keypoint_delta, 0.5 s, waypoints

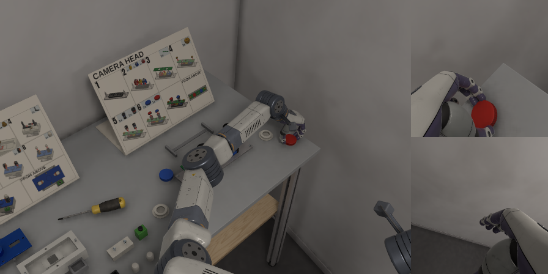R 438 823 397, 0 100 0, 95 0 30, 96, tips 15 -12 123, 21 106 124, 4 106 125, -13 107 122, -28 104 102. L 305 1080 1048, 0 100 0, -88 0 -48, 40, tips 15 -18 124, 24 -73 125, 6 -73 125, -10 -41 65, -22 -39 58. Base. Camera 1097, 0 72 70, 100 0 0

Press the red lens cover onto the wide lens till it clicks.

R500500500 L487435494515500509485500492t503462487i498520495m499521493r500500494l500499495 B500500500
